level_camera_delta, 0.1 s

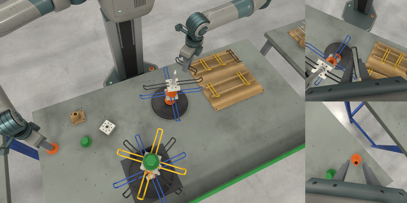R -475 868 246, 0 100 0, -88 0 47, 52. L 175 770 609, 0 100 1, 59 0 81, 21. Base. Camera 944, 1 88 47, 100 -1 0

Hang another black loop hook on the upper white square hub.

R500500500 L454478482500547500479 B500500500
